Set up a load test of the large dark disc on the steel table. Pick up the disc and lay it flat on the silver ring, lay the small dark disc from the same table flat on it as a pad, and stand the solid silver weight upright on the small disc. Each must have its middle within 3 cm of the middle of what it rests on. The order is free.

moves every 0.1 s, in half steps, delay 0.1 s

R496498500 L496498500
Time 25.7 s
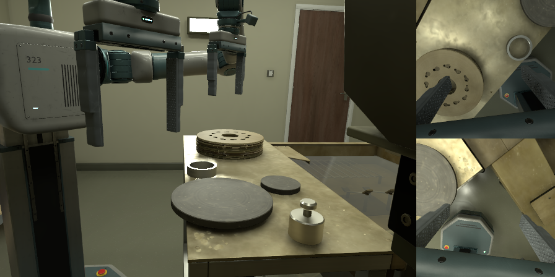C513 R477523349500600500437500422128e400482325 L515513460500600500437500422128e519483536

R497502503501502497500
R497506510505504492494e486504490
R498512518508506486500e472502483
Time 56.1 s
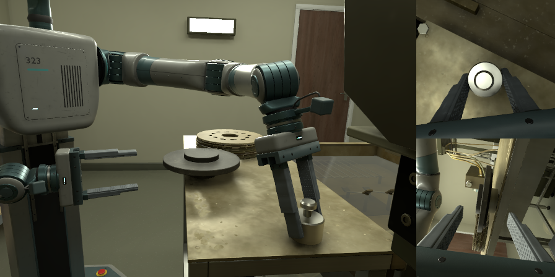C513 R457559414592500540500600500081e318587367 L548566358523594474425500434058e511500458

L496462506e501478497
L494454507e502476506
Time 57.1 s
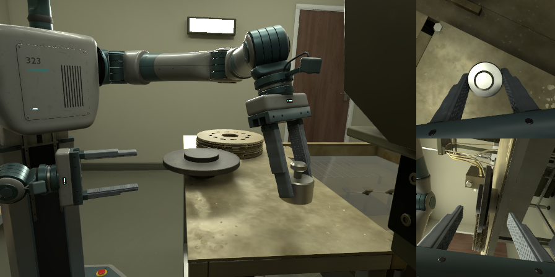C513 R457559414592500540500600500081e318587367 L543549365523594475425501434058e515491467

L460460562
L457464568e518482559
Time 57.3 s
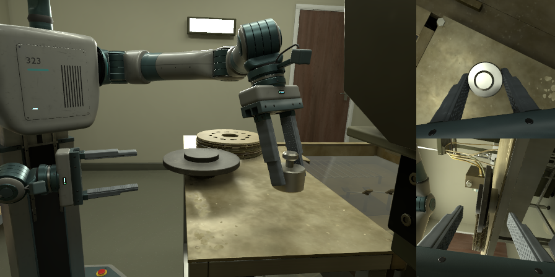C513 R457559414592500540500600500081e318587367 L540546369523594474425501434058e517489472

L456468570e517482562
L453470573e516486565
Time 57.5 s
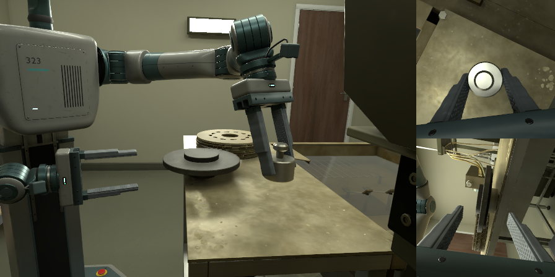C513 R457559414592500540500600500081e318587367 L537543375523594474425501434058e519488477

L452474576e514488565
L450476577e512490566
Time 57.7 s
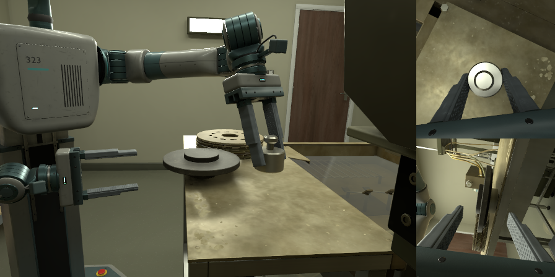C513 R457559414592500540500600500081e318586367 L533541381523594474425501434058e520486483

L450478577e510490567
L448480577e508494561
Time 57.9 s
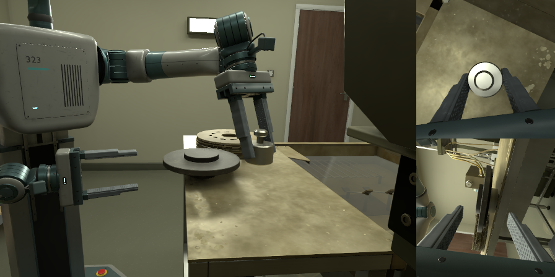C513 R457559414592500540500600500081e318586367 L529540387523594474425501434058e522485489

L448482577e507496564
L448486577e505498558
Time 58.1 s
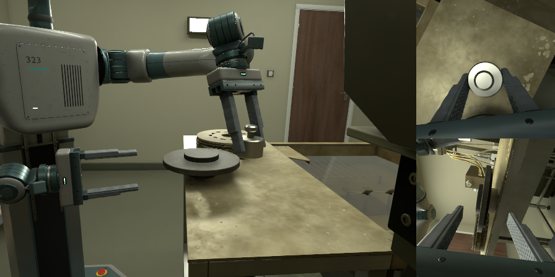C513 R457559414592500540500600500081e318587367 L525538394523594474425500434058e522485495

L448490577e504496561
L448490577e502494561
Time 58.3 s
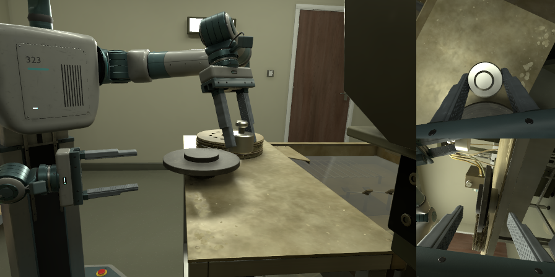C513 R457559414592500540500600500081e318586367 L521538400523594474425500434058e523484500

L449492575e500496558
L451494574e500500556
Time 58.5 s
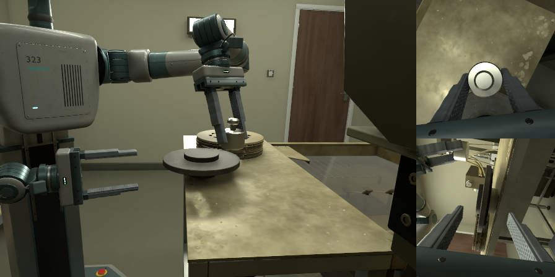C513 R457559414592500540500600500081e318586367 L517537407523594474425500434058e523484506

L452498572e498500552
L455500568e498504552
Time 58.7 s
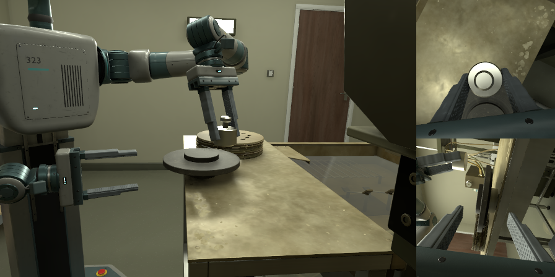C513 R457559414592500540500600500081e318587367 L513537413523594474425500434058e523484511

L456504564e498502550
L459506561
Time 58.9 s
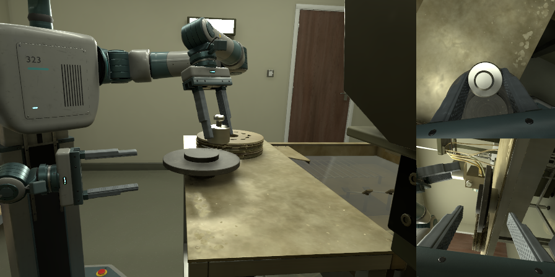C513 R457559414592500540500600500081e318586367 L509538419523594474425500434058e523484515

L461510555
L464514552
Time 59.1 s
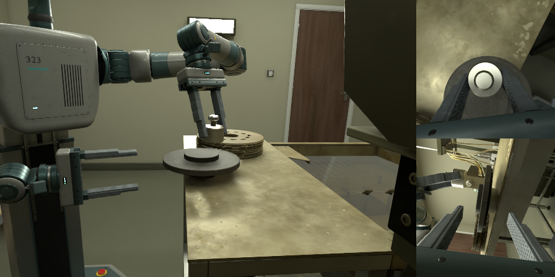C513 R457559414592500540500600500081e318586367 L505538424523594474425500434058e523484520

L468520546
L473524540
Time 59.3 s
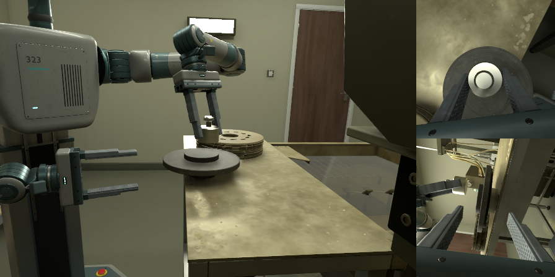C513 R457559414592500540500600500081e318586367 L502540429523594474425500434058e522485523

L479526529
L484526519
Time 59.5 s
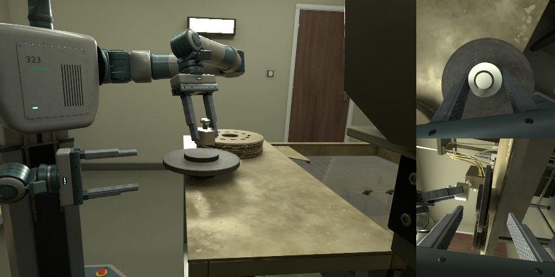C513 R457559414592500540500600500081e318586367 L500543433523594474425500434058e522486526

L491524510
L493520505
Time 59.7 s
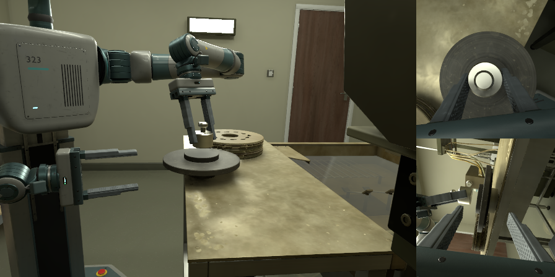C513 R457559414592500540500600500081e318586367 L499546435523594474425500434058e522488527

L494512502
L494506502
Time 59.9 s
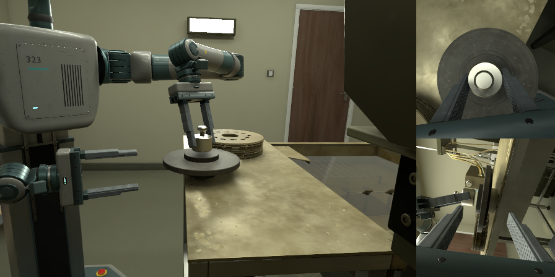C513 R458559414592500540500600500081e318586367 L499548435523594475425500434058e522490527

hold
hold
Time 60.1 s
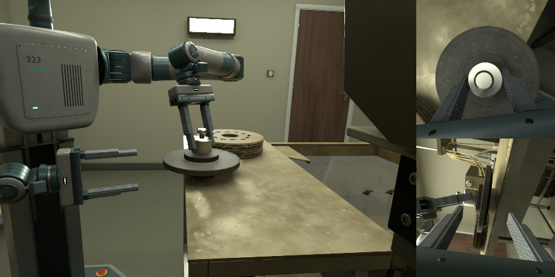C513 R458559414592500540500600500081e318586367 L498550435523594475425500434058e522491527

L498492501
hold
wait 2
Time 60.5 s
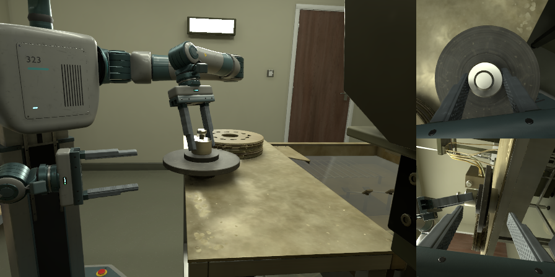C513 R458559414592500540500600500081e318586367 L499550435523594475425500434058e522491528

L497494499
L499496498
L499498498
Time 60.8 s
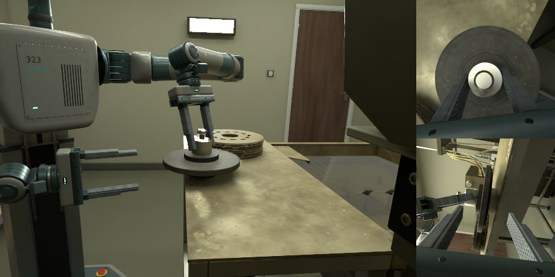C513 R457559414592500540500600500081e318586367 L499550435523594475425500434058e522491528

hold
hold
L498502501500500500540
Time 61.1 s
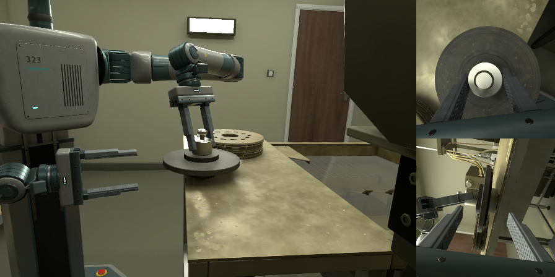C513 R457559414592500540500600500081e318586367 L499550435523594474425500434058e522491527

L498502501500500500540
L498502501500500500540
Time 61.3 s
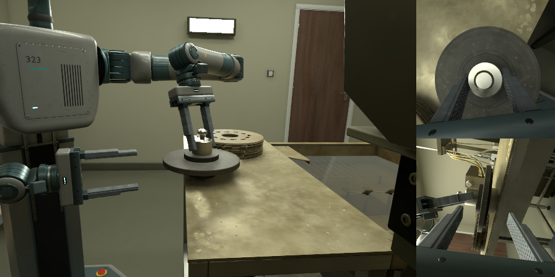C513 R457559414592500540500600500081e318586367 L499550435523594474425500434059e522491527

hold
L496498501
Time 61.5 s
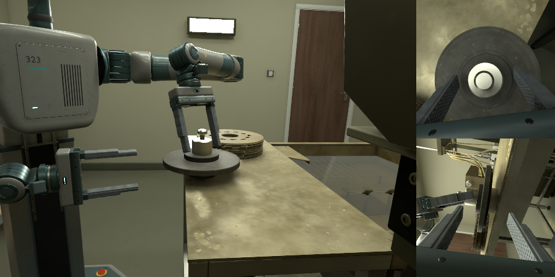C513 R457559414592500540500600500081e318586367 L499550435523594474425500434099e522491527

L496490501
L496480501500500500506
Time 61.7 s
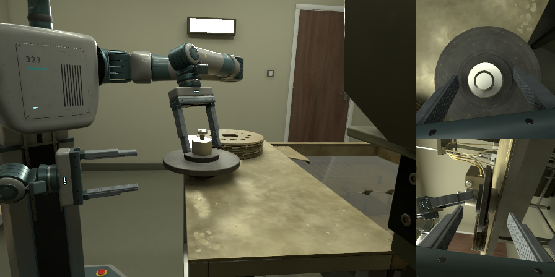C513 R457559414592500540500600500081e318586367 L499551435523594474425500434099e522491528

L498466501
L500454500500500500506
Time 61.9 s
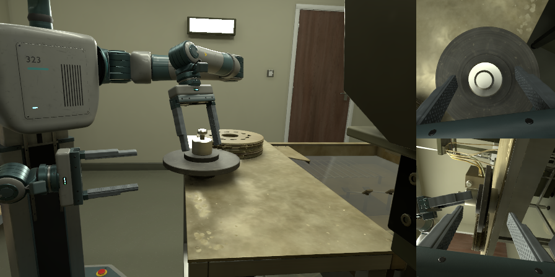C513 R457559414592500540500600500081e318586367 L499549435523594474425500434105e522491528

L499444503503498503500e499460498
L500436504507496506505e498456490
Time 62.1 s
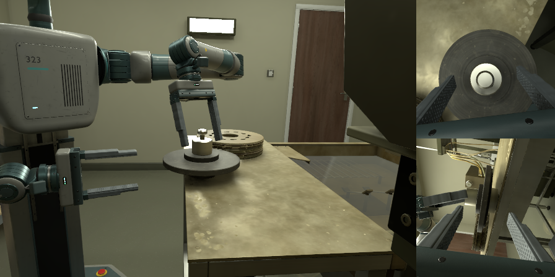C513 R457559414592500540500600500081e318586367 L499545435523594474425500434111e522489528

L500428506510494509500e498454484
L501426508513492512506e498454484
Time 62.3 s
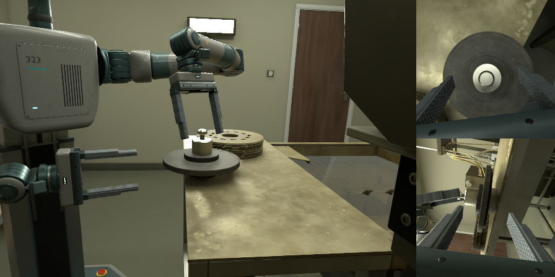C513 R457559414592500540500600500081e318586367 L499539435521595477426500433116e521485527

L503426507513492512500
L504430509513492512504
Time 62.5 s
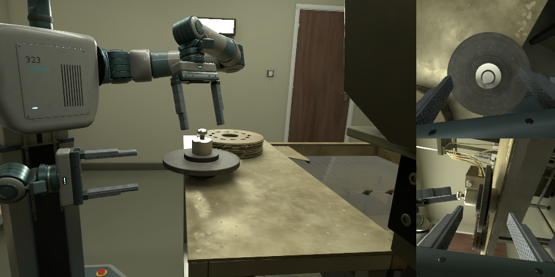C513 R457559414592500540500600500081e318586367 L500533436518596481427500431122e521481526

L504436509512494510500
L504444511511494511500
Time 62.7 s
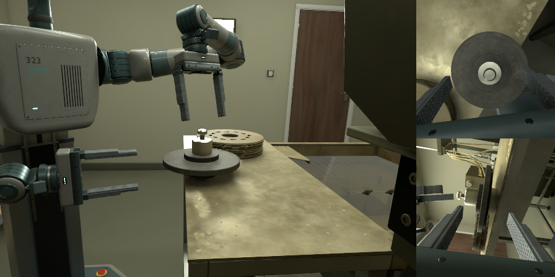C513 R457559414592500540500600500081e318587367 L500527437515598485429500430127e521477525

L504456509509496507500
L504468509507496506500
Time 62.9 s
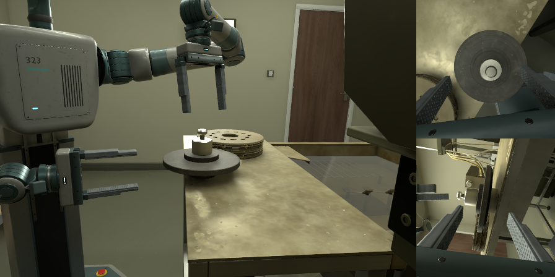C513 R457559414592500540500600500081e318587367 L501523438512599488430500429127e521475524

L502482506
hold
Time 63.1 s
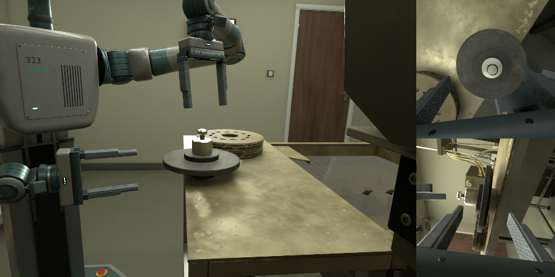C513 R457559414592500540500600500081e318587367 L501520438511599490431500428127e520473523

hold
hold
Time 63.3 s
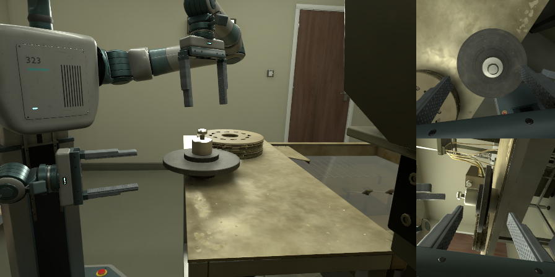C513 R457559414592500540500600500081e318587367 L501520438510599490431500428127e520473523

hold
hold
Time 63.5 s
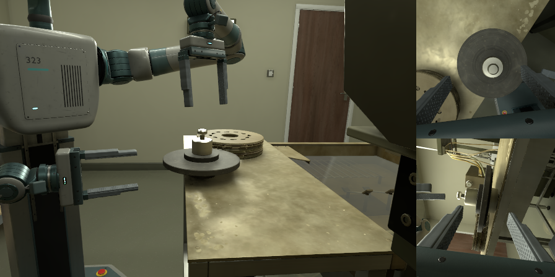C513 R457559414592500540500600500081e318587367 L501520438510599490431500428127e520473523

hold
hold
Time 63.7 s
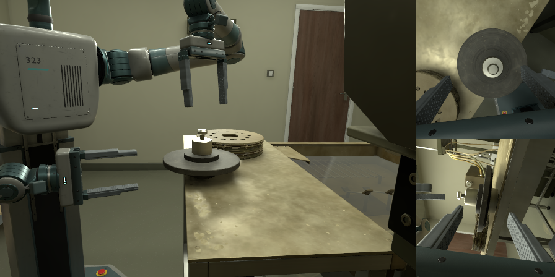C513 R457559414592500540500600500081e318587367 L501520438510599490431500428127e520473523

hold
hold
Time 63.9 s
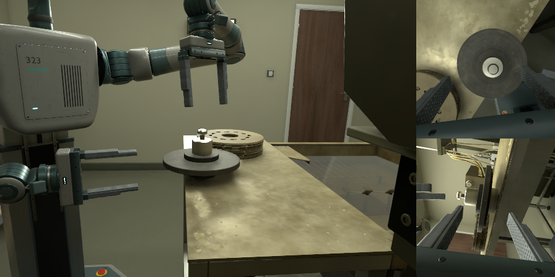C513 R457559414592500540500600500081e318587367 L501520438510599490431500428127e520473523

hold
hold
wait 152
done
